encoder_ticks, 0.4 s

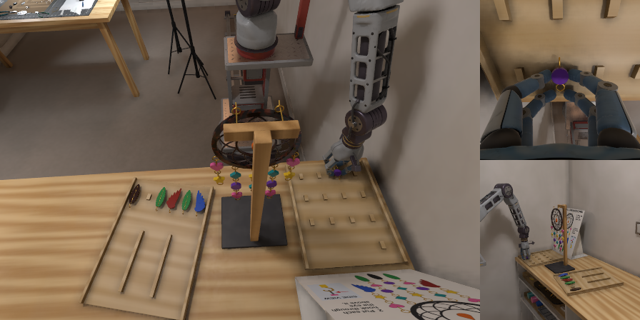R joints -26 54 103 0 23 116, 719 246 826, 1 0 -100, 1 -100 0, 22, tips 18 -19 146, 18 20 146, -18 13 144, -18 -14 144. Torso joints 513. Base. Camera 1146 -105 1551, -56 1 -83, 6 100 -2
1747,2666,3217,2045,2305,3372,22,18,-19,146,18,20,146,-18,13,144,-18,-14,144,513,0,0,2048

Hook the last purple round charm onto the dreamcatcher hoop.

1753,2628,3250,2045,2302,3361,8,18,-15,145,18,14,144,-18,13,145,-18,-14,144,513,0,0,2048
